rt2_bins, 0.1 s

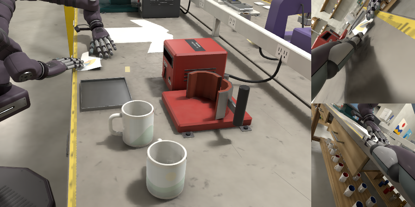R 232 330 818, -15 41 -90, -7 90 43, 32, tips 61 118 83, 27 159 110, 4 171 116, -19 162 110, -41 136 96. L 222 606 831, 37 -5 -93, -68 66 -31, 31, tips 61 -118 82, 27 -159 110, 4 -171 116, -18 -161 111, -41 -136 96. Camera 1119 -381 1366, -45 74 -50, 84 54 3

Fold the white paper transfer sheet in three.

0 128 128 128 128 128 128 183 128 128 128 128 128 128 128 128 128 128 127 128 128 128 128 131 126 135 129 128 125 188 128 128 128 127 128 129 128 128 128 128 128 128 128 128 128
